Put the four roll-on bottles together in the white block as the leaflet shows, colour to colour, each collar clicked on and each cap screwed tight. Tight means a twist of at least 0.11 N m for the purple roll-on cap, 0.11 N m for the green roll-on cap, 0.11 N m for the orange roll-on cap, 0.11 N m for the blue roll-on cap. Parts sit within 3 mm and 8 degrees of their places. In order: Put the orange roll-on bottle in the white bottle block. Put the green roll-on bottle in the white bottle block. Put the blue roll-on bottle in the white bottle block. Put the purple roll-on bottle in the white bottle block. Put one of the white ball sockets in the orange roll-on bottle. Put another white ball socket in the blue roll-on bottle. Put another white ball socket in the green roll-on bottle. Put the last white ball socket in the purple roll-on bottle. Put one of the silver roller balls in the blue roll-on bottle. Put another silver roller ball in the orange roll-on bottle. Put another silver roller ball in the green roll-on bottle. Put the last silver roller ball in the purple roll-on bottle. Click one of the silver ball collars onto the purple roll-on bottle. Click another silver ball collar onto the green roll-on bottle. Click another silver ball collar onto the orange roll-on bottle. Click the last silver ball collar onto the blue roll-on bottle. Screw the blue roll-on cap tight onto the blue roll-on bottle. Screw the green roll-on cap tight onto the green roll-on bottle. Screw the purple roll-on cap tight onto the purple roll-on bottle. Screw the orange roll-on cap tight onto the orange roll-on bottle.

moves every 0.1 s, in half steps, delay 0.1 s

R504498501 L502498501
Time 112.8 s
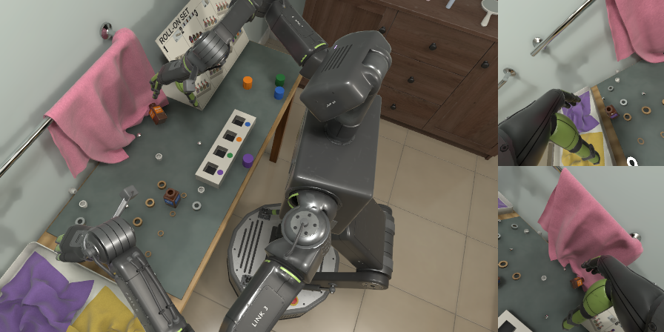C560 R459691411500600500403500524096t515488623i521606624m504606625r487607622l472604602e517652474 L424699306500600500597500476096t515512623i521394624m504394625r487393622l472396602e494678245

hold
hold
R501498502 L503496503
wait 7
R500502500500502500500
R498510499502506501500
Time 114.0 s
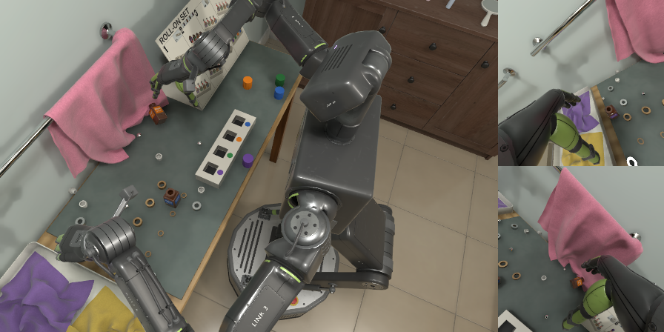C560 R459691411500600500403500524096t515488623i521606624m504606625r487607622l472604602e517652474 L424699306500600500597500476096t515512623i521394624m504394625r487393622l472396602e494678245

R492520500504514499500
R488530499506520500500
R486536498508524500500
R486538498509526498500
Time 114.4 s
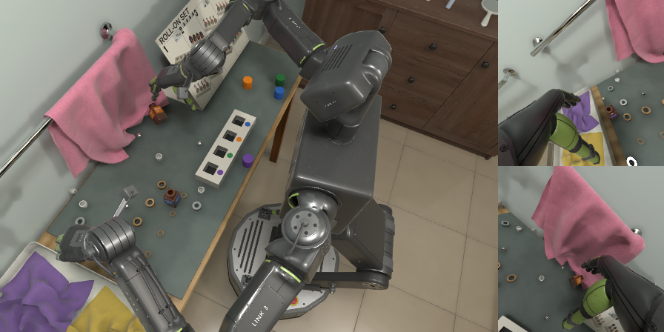C560 R456696411501600503406500533096t515488623i521606624m504606625r487607622l472604602e513652471 L424699306500600500597500476096t515512623i521394624m504394625r487393622l472396602e494678245

R484538498509526498500
R484540500509526498500
R484542500509528498500
R482542499509528498500e468502457
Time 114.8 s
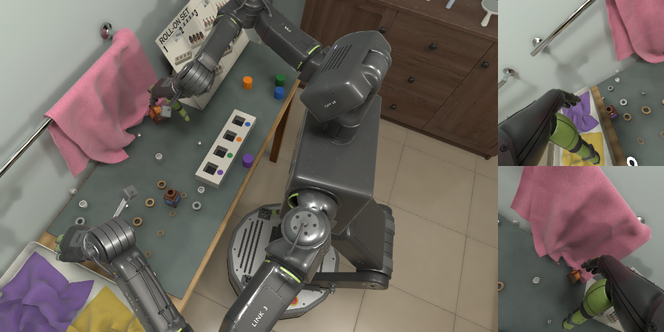C560 R453704410504600509414499551096t515488623i521606624m504606625r487607622l472604602e506654463 L424699306500600500597500476096t515512623i521394624m504394625r487393622l472396602e494678245

R480540499509526498500e471492451
R479538501509526498500e472490449
R482538499509528498500e472494447
R482536499508528500500
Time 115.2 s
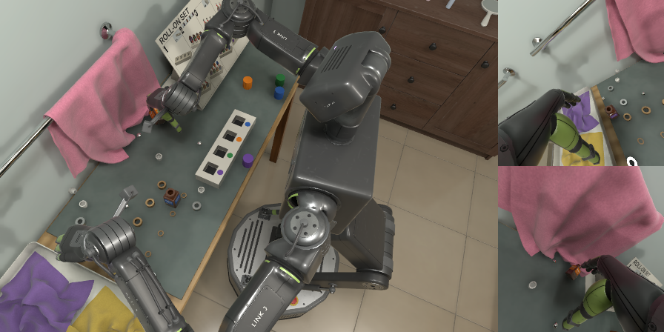C560 R448714410508599514426496567096t515488623i521606624m504606625r487607622l472604602e499654453 L424699306500600500597500476096t515512623i521394624m504394625r487393622l472396602e494678245

R482538499508526500500
R480538499509526498500
R482540497509528498500
R483538495509526498500
